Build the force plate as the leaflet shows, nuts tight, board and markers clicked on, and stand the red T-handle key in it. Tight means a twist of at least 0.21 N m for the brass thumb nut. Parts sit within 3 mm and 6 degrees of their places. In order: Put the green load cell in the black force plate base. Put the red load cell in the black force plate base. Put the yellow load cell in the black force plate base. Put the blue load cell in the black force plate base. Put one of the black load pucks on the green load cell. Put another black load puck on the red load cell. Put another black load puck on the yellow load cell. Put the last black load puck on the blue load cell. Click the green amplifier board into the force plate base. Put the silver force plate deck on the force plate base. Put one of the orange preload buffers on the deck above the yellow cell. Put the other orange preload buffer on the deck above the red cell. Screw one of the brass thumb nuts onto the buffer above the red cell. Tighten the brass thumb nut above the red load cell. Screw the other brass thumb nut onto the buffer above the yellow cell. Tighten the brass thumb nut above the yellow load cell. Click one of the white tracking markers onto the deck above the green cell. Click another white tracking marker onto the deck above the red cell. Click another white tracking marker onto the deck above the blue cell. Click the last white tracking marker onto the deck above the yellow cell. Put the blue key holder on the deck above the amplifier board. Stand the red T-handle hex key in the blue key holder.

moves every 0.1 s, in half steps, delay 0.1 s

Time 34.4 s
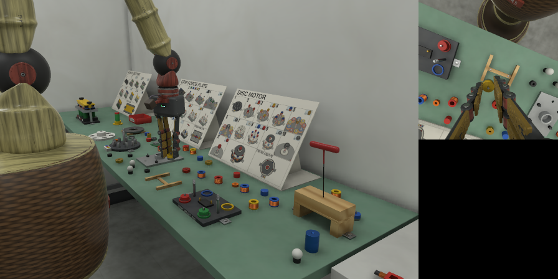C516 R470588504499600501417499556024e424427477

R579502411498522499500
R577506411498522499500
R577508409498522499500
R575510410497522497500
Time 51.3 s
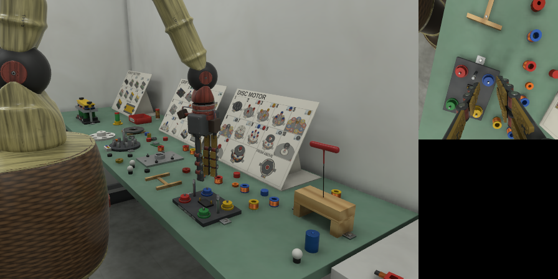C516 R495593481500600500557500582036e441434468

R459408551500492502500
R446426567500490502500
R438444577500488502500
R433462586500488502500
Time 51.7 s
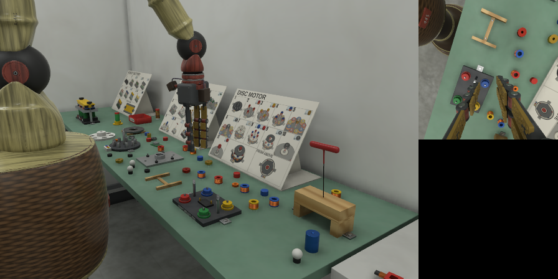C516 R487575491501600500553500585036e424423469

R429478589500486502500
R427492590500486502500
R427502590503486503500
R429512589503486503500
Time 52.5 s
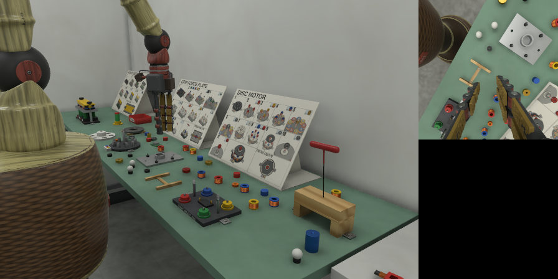C516 R458573528501600498536501593036e411421482

R431534587505486503500
R432538584504488501500
R432540584502488501500
R432544583502486501500
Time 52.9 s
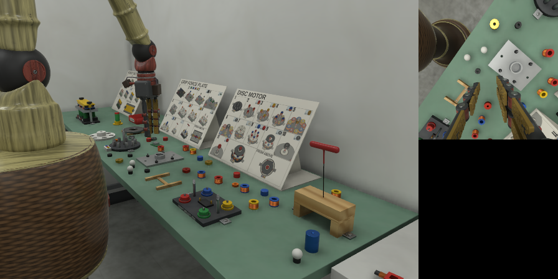C516 R444580545501600499527501596036e410426494

R434548582502486501500
R433550580502488501500
R435552580502488501500
R440552574504488501500
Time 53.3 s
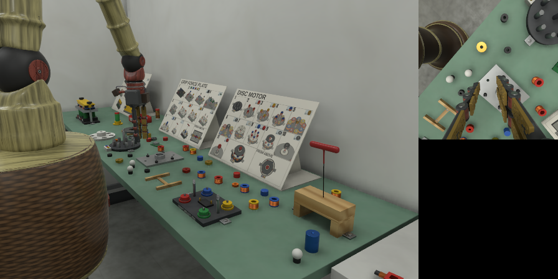C516 R430591562501600498518502598036e407433509

R446550565505490503500
R457542550503492503500
R469532534502494501500
R482522519
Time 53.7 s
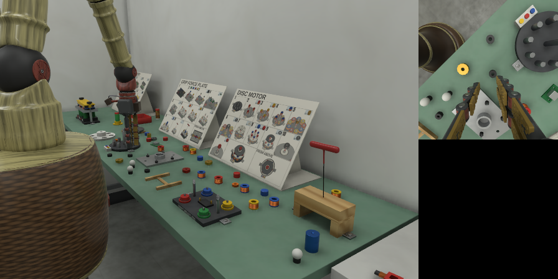C516 R419601576500600499511501599036e404442522

R490516509
hold
hold
hold
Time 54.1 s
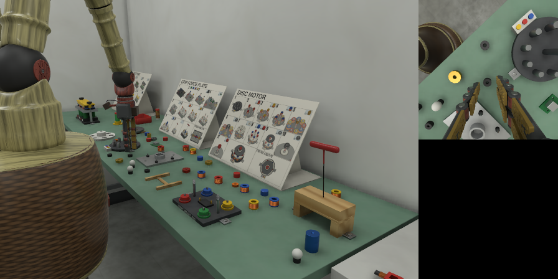C516 R416605579500600499509501600036e403446525

hold
hold
R499502496
R499508496500498500500
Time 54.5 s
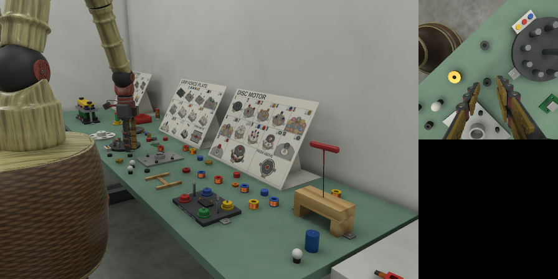C516 R416605579500600500509500600036e403445525

R499516494
R499522494
R499522494
R500516498502500500464
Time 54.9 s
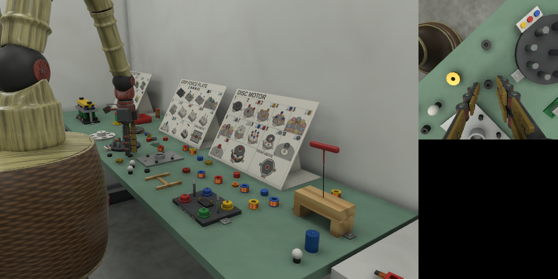C516 R416610578500600499508501600036e404448527

R500506498
R499502496
hold
hold
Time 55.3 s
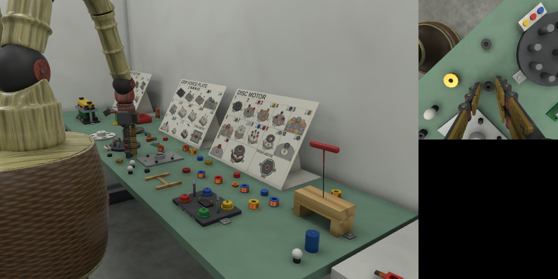C516 R416612578500600500508500600026e404450528

hold
hold
hold
hold
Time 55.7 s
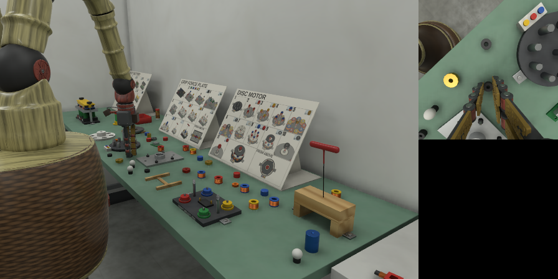C516 R416612578500600500508500600018e404450528

R500486498
R501474494
R511464477500498500500
R522462456500494500500
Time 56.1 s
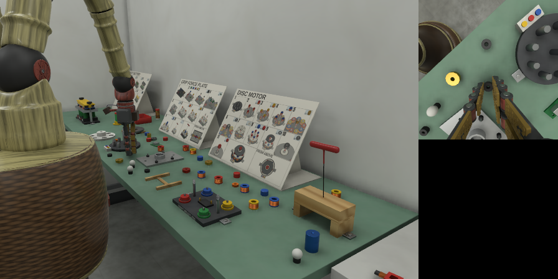C516 R417609578500600500508500600017e404448527

R537462431500490500500
R549466412498488500500
R553472398498486499500
R555478396498486499500
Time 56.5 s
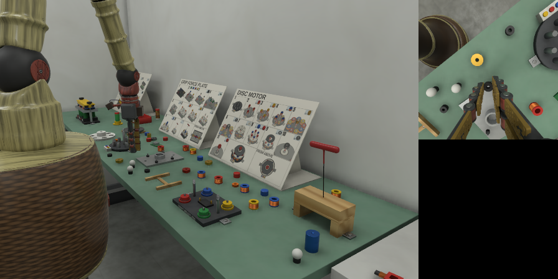C516 R425602563499600501501499600017e408440517

R553480395498486499500
R552482393498486499500
R552484391498486499500
R552486391498484499500
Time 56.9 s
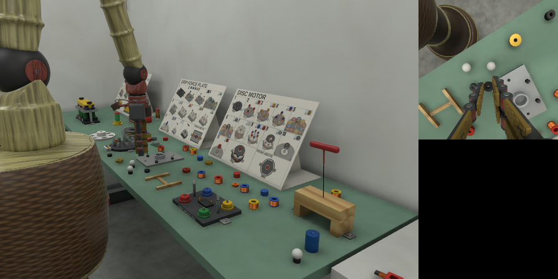C516 R437598542499600501491499600017e413434504

R550488391498484499500
R549488389498486499500
R549490389497486497500
R549490389497486497500
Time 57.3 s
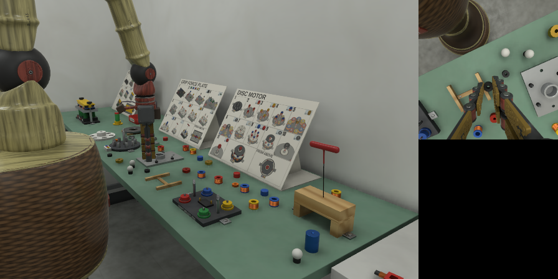C516 R448596520499600501480498598017e419430490

R549492389496484499500
R549492389496484499500
R551494389496486499500
R551494389497486497500
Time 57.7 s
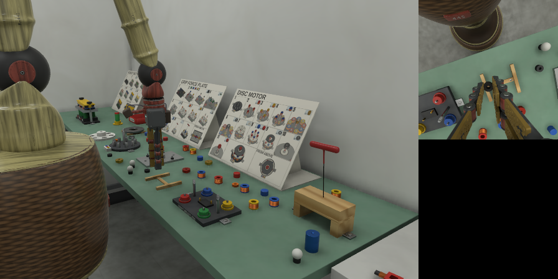C516 R458595498499600501470499595017e423428478

R554496390497486497500
R556496392496484499500
R561498395496484499500
R568500397496486499500
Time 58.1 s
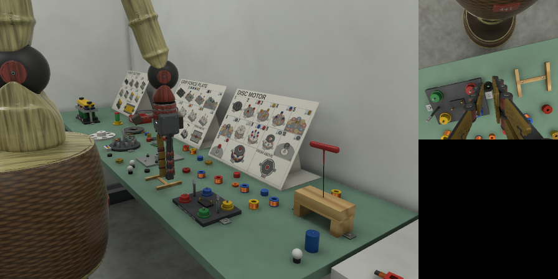C516 R470594476499600501460498591017e429428466

R570502400496486499500
R574502406496486499500
R571506419498486499500
R562510433498488499500
